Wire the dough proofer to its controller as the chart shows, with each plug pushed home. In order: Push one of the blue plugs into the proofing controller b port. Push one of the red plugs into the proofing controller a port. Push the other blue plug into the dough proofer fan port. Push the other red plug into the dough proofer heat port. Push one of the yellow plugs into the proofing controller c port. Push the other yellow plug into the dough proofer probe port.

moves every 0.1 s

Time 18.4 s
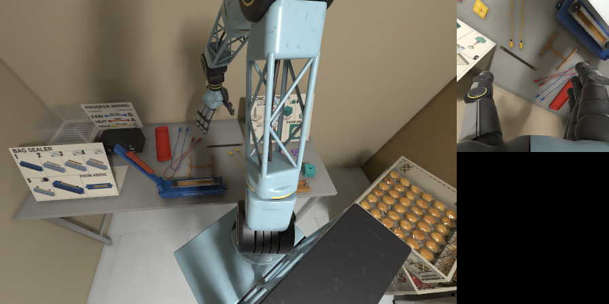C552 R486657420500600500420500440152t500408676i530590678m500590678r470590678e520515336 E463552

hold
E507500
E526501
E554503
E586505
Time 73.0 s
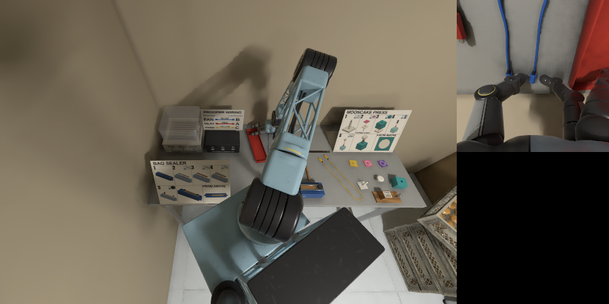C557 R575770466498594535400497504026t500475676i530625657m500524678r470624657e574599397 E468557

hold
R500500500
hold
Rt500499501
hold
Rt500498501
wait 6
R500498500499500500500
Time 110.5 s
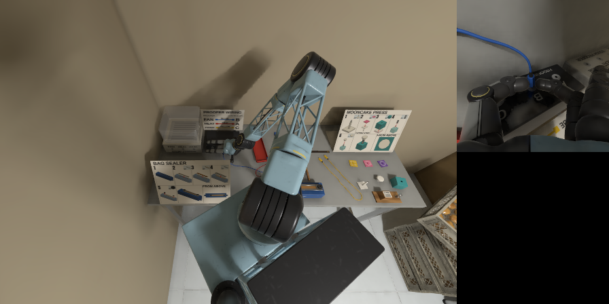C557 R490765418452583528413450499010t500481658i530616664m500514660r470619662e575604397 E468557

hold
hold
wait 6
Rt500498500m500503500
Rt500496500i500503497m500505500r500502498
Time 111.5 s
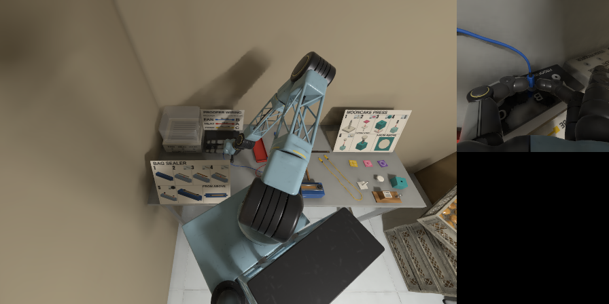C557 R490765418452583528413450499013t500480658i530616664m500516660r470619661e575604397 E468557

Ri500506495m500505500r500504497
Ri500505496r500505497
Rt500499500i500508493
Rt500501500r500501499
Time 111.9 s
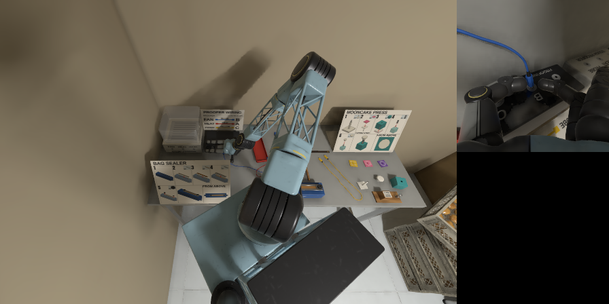C557 R490765418452583528413450499019t500477658i530621660m500520660r470623658e575604397 E468557

R500500499t500501500r500501499
R500500497i500504496r500503497
R500499495
R500499494i500504496
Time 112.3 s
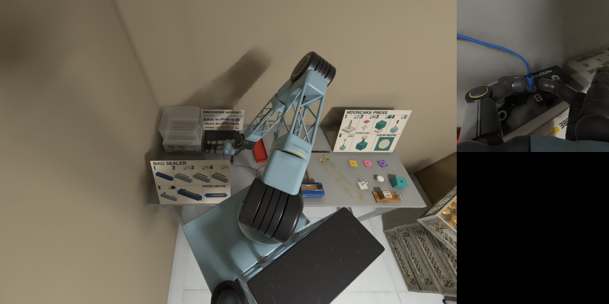C557 R490765416452583528413450499019t500478658i530622660m500520660r470622659e575604397 E468557

R500500494
R500501495i500505496
R500500495
R500500496i500502498
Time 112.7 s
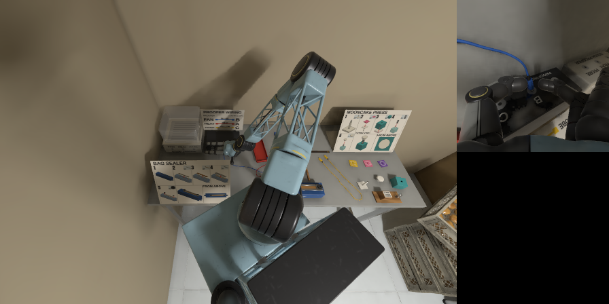C557 R490765414452583528413450499019t500478658i530625657m500520660r470622659e575604397 E468557

R499501497
R498502497
R498503497
R498504497
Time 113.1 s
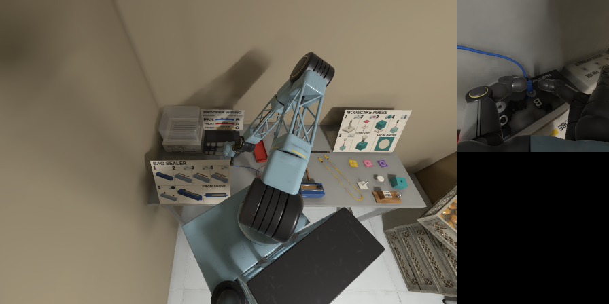C557 R490766413452583528413450499019t500478658i530625657m500520660r470622659e574604398 E468557

R498504498
hold
hold
R500500500
hold
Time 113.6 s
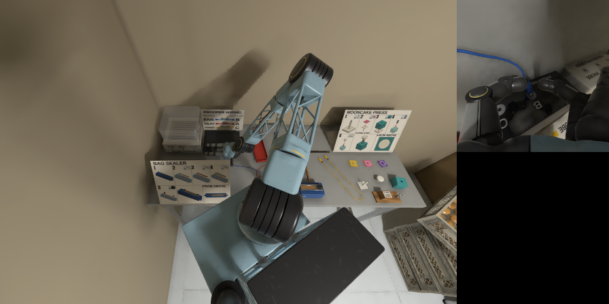C557 R489767413452583528413450499019t500478658i530625657m500520660r470622659e574605398 E468557

hold
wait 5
R500499500t500499500m500501500
R500498499
R501498499
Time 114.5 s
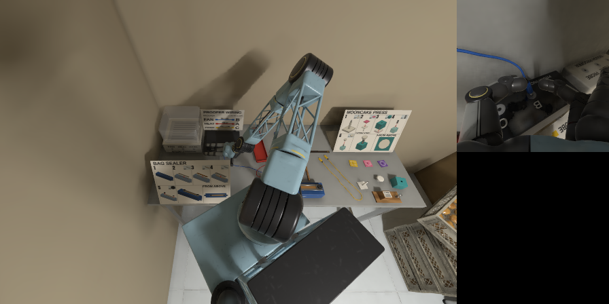C557 R489766413452583528413450499020t500477658i530625657m500521660r470622659e574605398 E468557

R502498499t500499500
R502498499502499499500
R501498499504498498500
R501499499506498497500
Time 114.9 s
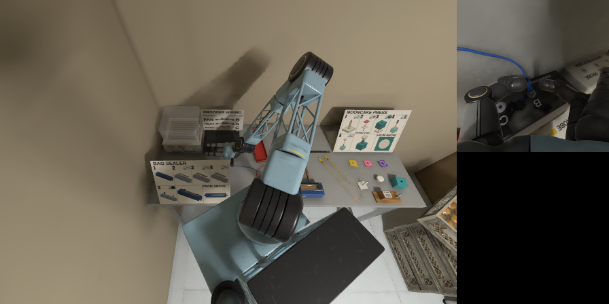C557 R490766412452583530413451497021t500477658i530625657m500521660r470622659e572604398 E468557

R501500499506498496500
R501500500506498496500
R500500500507498496500
R501501501507498496500
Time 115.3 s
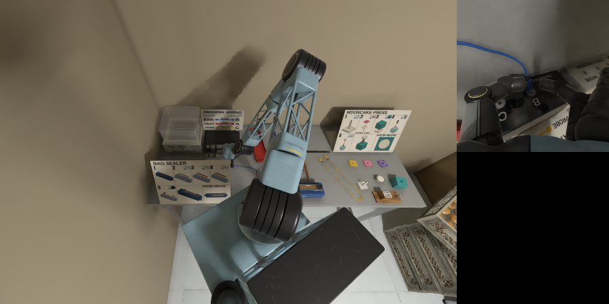C557 R491766412456582535411456490021t500477658i530625657m500521660r470622659e566603400 E468557

R501500500507497496500
R502500501506497496500
R501500501506498496500e489502503
R501501502506498497500
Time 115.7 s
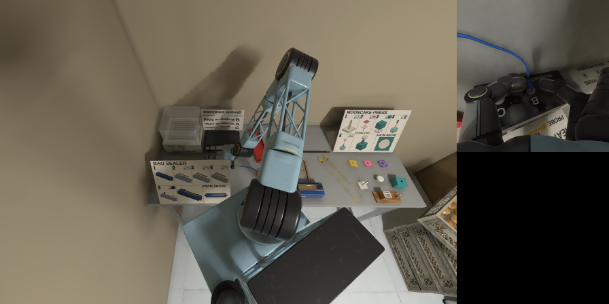C557 R491765413458581541409462483021t500477658i530625657m500521660r470622659e561602402 E468557

R501501501506498497500
R501501502506498497500
R500501502505499497500
R500501502504499498500
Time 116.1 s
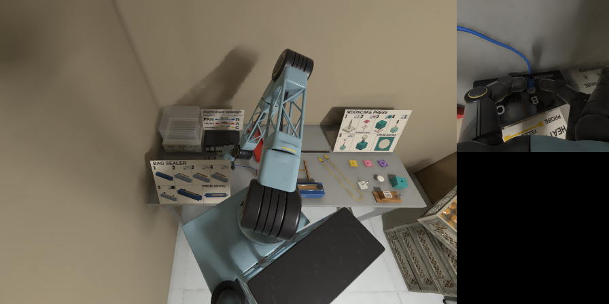C557 R492766414460579546408467478021t500477658i530625657m500521660r470622659e557603403 E468557

R500501501
R500501501501500499500
hold
R500500500
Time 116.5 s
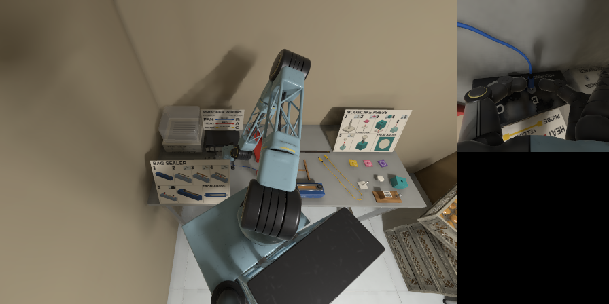C557 R491766414461579548408469477021t500477658i530625657m500521660r470622659e555604404 E468557

hold
hold
hold
hold
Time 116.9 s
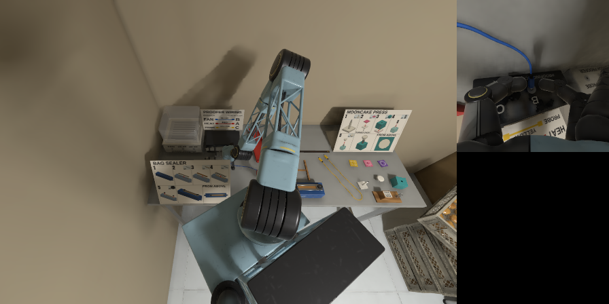C557 R492766414461579548408469477021t500477658i530625657m500521660r470622659e555604404 E468557

R500500500
R500502501500499500500
R499503502
R499503503
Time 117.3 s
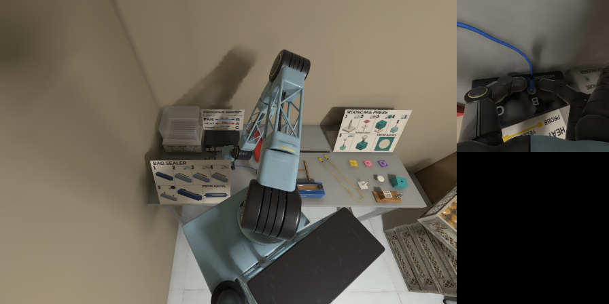C557 R491767415461579547408469476021t500477658i530625657m500521660r470622659e555604404 E468557

R499502502
R499502502
R499503502
R500503502499499500500
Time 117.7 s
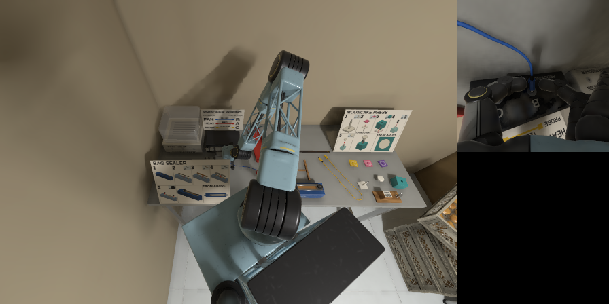C557 R491768416461579547408469476021t500477658i530625657m500521660r470622659e555605404 E468557

R500503502
R500502503
R499503502
R499503502
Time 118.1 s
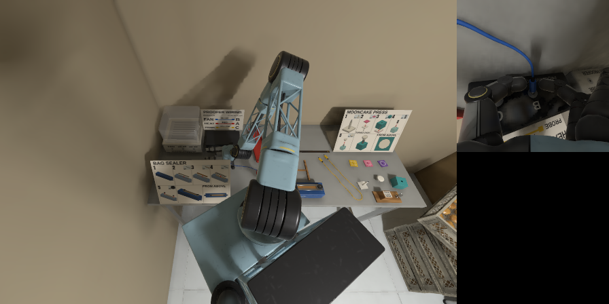C557 R491769417460579546408468476021t500477658i530625657m500521660r470622659e555606404 E468557

R499502502
hold
R500500500
hold
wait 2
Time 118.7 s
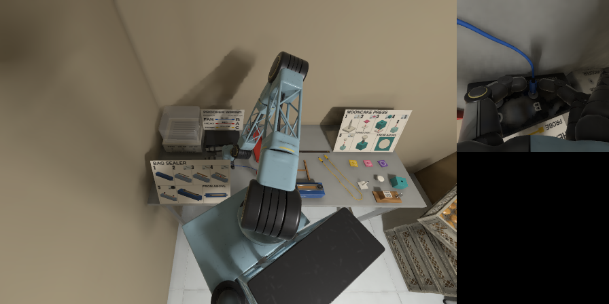C557 R491769417460579546408468476021t500477658i530625657m500521660r470622659e554606404 E468557

Rt500504500m500496500r500502498
Rt500505500m500495500
Rt500505500m500495500
Rt500504500m500495500r500503497
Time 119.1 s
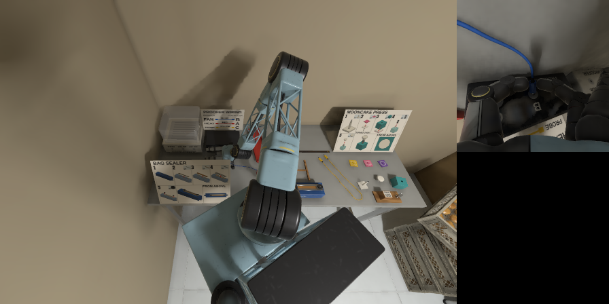C557 R491769417460579546408468476012t500481658i530625657m500516660r470621660e554606404 E468557

Rt500503500m500495500
Rt500500499i500499501m500497498
Rt500502498i500495504m500494496r500501499
Rt500504496i500493506m500491494r500496503
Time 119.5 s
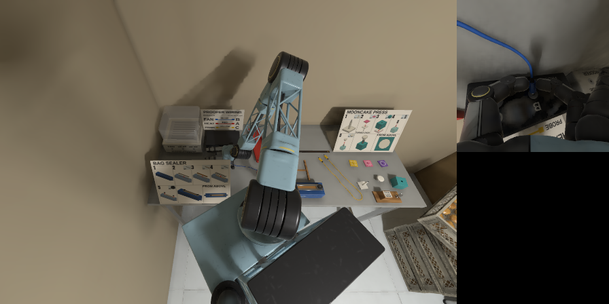C557 R491769417460579546408468476010t500481658i530622660m500514660r470620662e554606404 E468557

Ri500492506r500493505
Rt500506497i500492506m500491496r500493505
Rt500505498i500492506r500496503
Ri500492505
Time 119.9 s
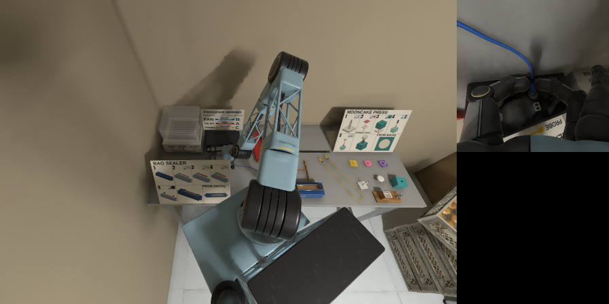C557 R491769417460579546408469476009t500482657i530612667m500514659r470607671e554606404 E468557

Ri500492505r500501499
Ri500492505
Ri500492505
Ri500492505
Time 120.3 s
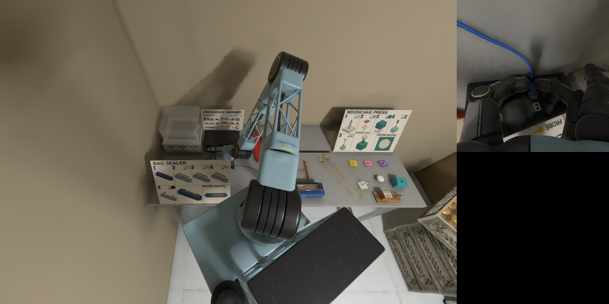C557 R491769417460579546408469476009t500482657i530602673m500514660r470604673e554606404 E468557

hold
hold
Ri500507496r500503498
Ri500507496
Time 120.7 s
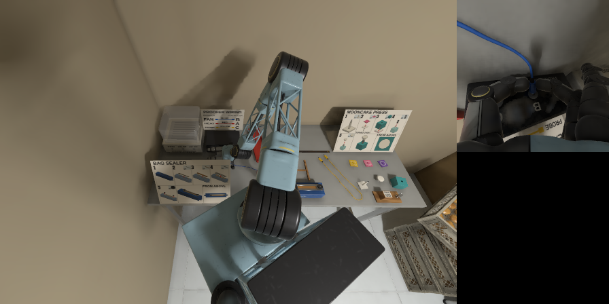C557 R491769417460579546408469476009t500482657i530602674m500514660r470603673e554606404 E468557

Ri500507496
Ri500506496r500503498
Ri500506496
Ri500506496
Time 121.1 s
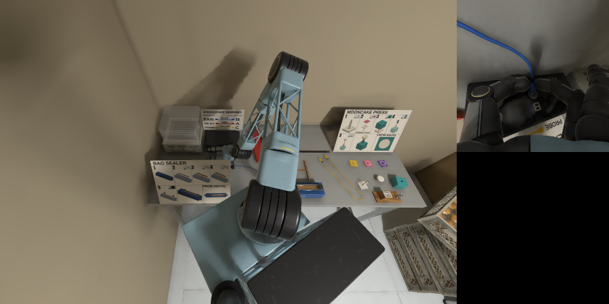C557 R491769417460579546408469476009t500482657i530609669m500514660r470603674e554606404 E468557

Ri500506496
hold
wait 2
R500500499
R500500498
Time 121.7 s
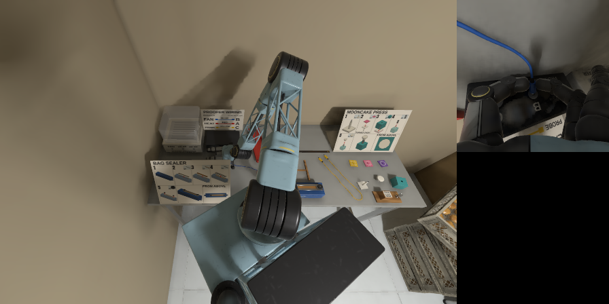C557 R491769417460579546408469476009t500482657i530614666m500514660r470603674e554606404 E468557

R500500497
R500500497499500501500
R500500498498500502500
R501500498497501503500
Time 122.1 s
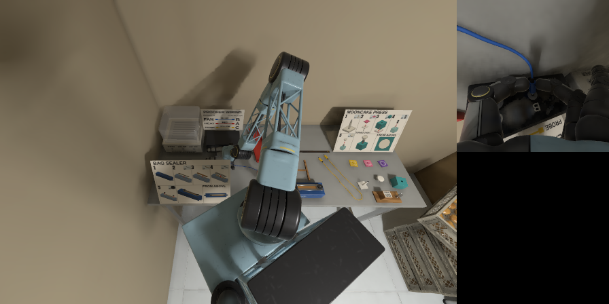C557 R491770416460580545409467476009t500482657i530614666m500514660r470603674e556607404 E468557

R500499498496501504500
R499499497495502505500
R499499498494502505500
R499499498494502505500
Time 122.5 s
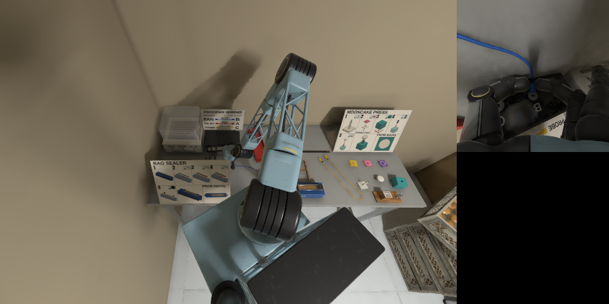C557 R490769415456580541410460481009t500482657i530614666m500514660r470603674e562607403 E468557

R500498498494501505500
R499498498494501505500
R500498499494501505500
R499499499494502505500
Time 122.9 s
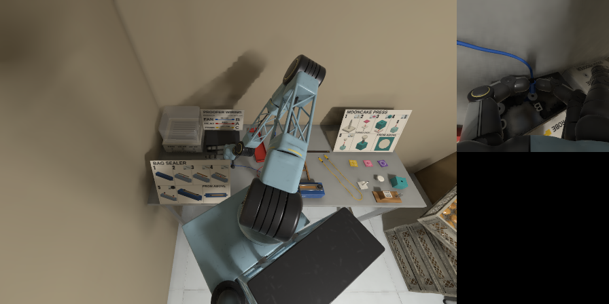C557 R490769414452580535413453486009t500482657i530614666m500514660r470603674e570608400 E468557

R499499499495502505500
R499499499495502505500
R499498500494501505500
R500497501494502505500
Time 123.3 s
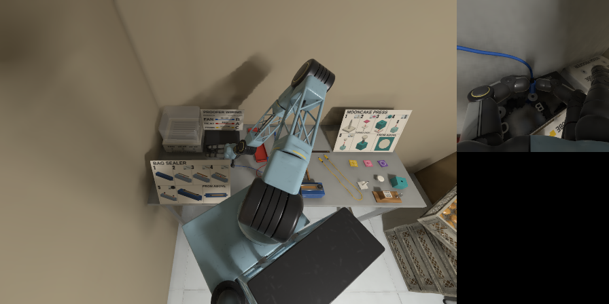C557 R490768414447579531416447492009t500482657i530614666m500514660r470603674e579610397 E468557

R500497501494502504500
R500498501493502502500
R499498501493501502500
R499498502493501502500i500506495
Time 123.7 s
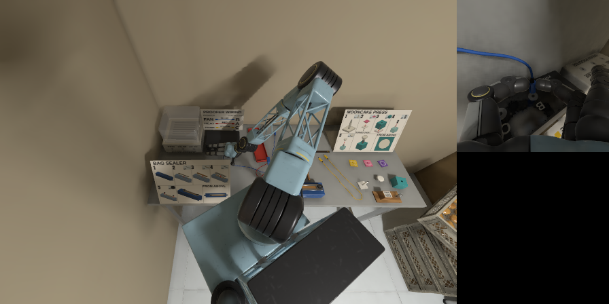C557 R490767414445580525417444499009t500482657i530614666m500514660r470602674e584611394 E468557

R501501500502500499500r500503498
Ri500506495
R499501501i500506495
hold
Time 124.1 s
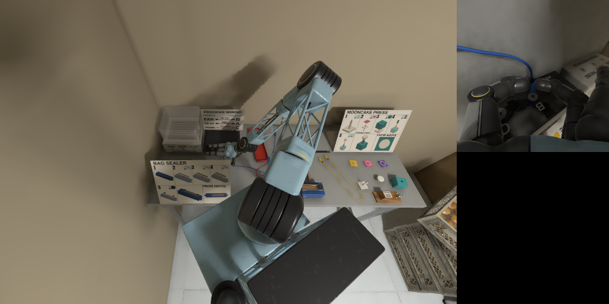C557 R490768414446580526417444497009t500482657i530621660m500514660r470602674e584611395 E468557

Ri500504497r500503498
hold
hold
R500499499
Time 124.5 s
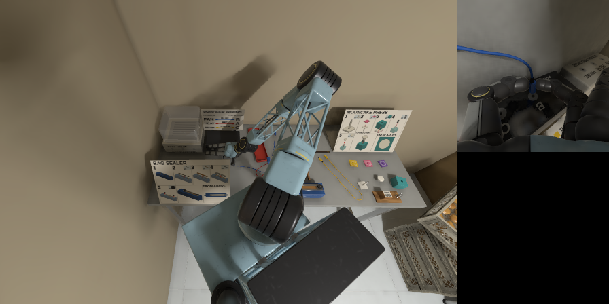C557 R490768414446580526417444497009t500482657i530626656m500514660r470602674e583611395 E468557

R500499499
R500499498
Ri500502498r500503498
hold
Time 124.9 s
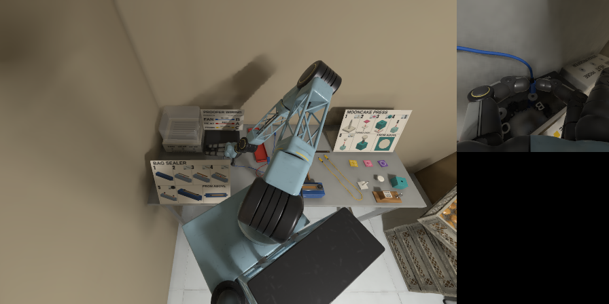C557 R490767413446580526417444498009t500482657i530626656m500514660r470601675e583610395 E468557

Ri500502498r500503498
Ri500502498r500503498
hold
Rr500503498
Ri500502498r500503498
Rr500503498
Ri500502498r500503499
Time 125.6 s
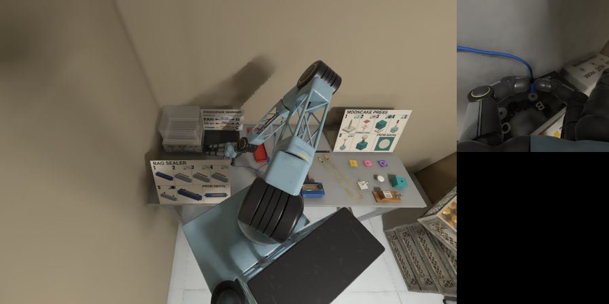C557 R490767413446580526417444498009t500482657i530627655m500514660r470598676e583610395 E468557

Ri500502498
hold
Rr500504497
Rr500506496
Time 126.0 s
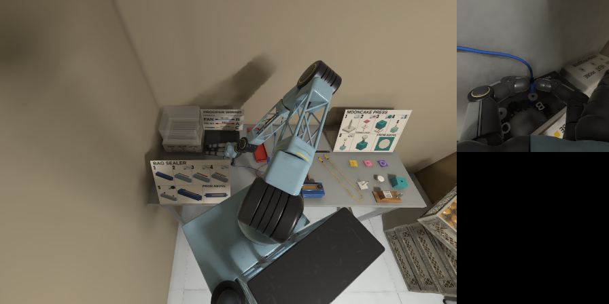C557 R490767413446580526417444498009t500482657i530629653m500514660r470601674e583610395 E468557

hold
hold
hold
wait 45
Rr500506496
